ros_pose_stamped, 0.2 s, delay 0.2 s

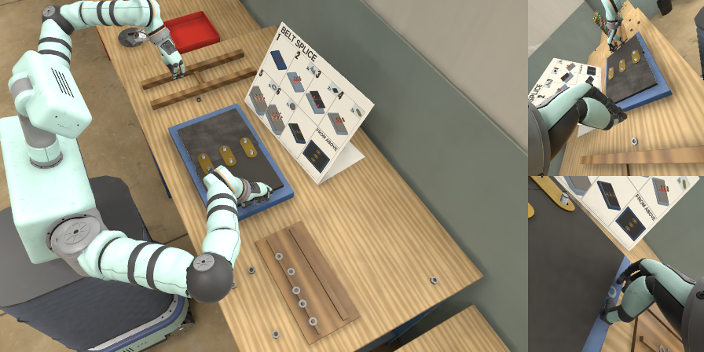R 530 -191 882, 0 -1 -100, 100 -4 0, 19, tips 14 17 90, 14 61 91, 5 36 62. L 470 271 1004, -1 1 -100, -42 91 1, 0, tips 11 -40 102, 18 -37 104, 3 -41 105. Base. Camera 290 -717 1887, 25 50 -83, 90 -44 0
right_pose: {position: {x: 0.5301, y: -0.1914, z: 0.8819}, orientation: {x: 0.722, y: 0.692, z: -0.002, w: 0.003}}
right_gripper: {position: 0.0190}
right_thumb: {thumb_x: 0.0137, thumb_y: 0.0172, thumb_z: 0.0903}
right_index: {index_x: 0.0138, index_y: 0.0614, index_z: 0.0914}
right_middle: {middle_x: 0.0051, middle_y: 0.0362, middle_z: 0.0620}
left_pose: {position: {x: 0.4704, y: 0.2705, z: 1.0039}, orientation: {x: 0.215, y: -0.977, z: -0.005, w: 0.005}}
left_gripper: {position: 0.0000}
left_thumb: {thumb_x: 0.0106, thumb_y: -0.0395, thumb_z: 0.1024}
left_index: {index_x: 0.0178, index_y: -0.0370, index_z: 0.1037}
left_middle: {middle_x: 0.0030, middle_y: -0.0411, middle_z: 0.1050}
base: {forward: 0.0000, left: 0.0000, turn_left: 0.000}

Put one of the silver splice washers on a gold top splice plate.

right_pose: {position: {x: 0.5304, y: -0.1909, z: 0.8785}, orientation: {x: 0.722, y: 0.692, z: -0.002, w: 0.003}}
right_gripper: {position: 0.0192}
right_thumb: {thumb_x: 0.0141, thumb_y: 0.0169, thumb_z: 0.0901}
right_index: {index_x: 0.0138, index_y: 0.0615, index_z: 0.0913}
right_middle: {middle_x: 0.0050, middle_y: 0.0362, middle_z: 0.0621}
left_pose: {position: {x: 0.4703, y: 0.2705, z: 1.0039}, orientation: {x: 0.215, y: -0.977, z: -0.005, w: 0.005}}
left_thumb: {thumb_x: 0.0144, thumb_y: -0.0470, thumb_z: 0.0994}
left_index: {index_x: 0.0170, index_y: -0.0333, index_z: 0.1019}
left_middle: {middle_x: 0.0036, middle_y: -0.0372, middle_z: 0.1030}
base: {forward: -0.0001, left: 0.0002, turn_left: 0.000}
